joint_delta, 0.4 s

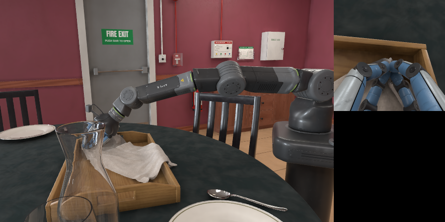R joints -33 80 -39 33 -112 -34 -93, 798 365 39, 59 41 -69, 11 -90 -43, 6, tips 0 -9 147, 9 0 147, 0 13 147, -8 0 148. Camera 172 1019 347, 39 -90 -21, -92 -40 -2

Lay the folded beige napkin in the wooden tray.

R500500500500500500499539t500477499i523500499m500519499r476500498
